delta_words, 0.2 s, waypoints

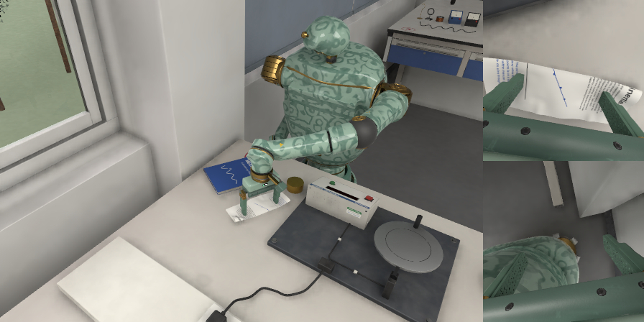R 129 1123 1365, -19 95 -26, -81 0 59, 110. L 62 812 865, 0 100 0, -89 0 -47, 110. Camera 1625, 0 59 81, 100 0 0

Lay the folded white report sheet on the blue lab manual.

R left 1 tipaway 0 L down 10 away 1 tipaway 0
